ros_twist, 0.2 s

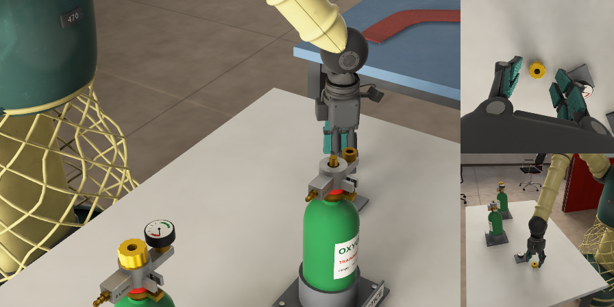R 789 79 45, 0 0 -100, 55 -83 0, 64. Camera 1220 -978 820, -45 70 -56, 85 52 -5

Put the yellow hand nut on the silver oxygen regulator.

twist: {linear: {x: -0.002, y: 0.010, z: -0.072}, angular: {x: 0.00, y: 0.00, z: 0.00}}
gripper: {position: 0.064}
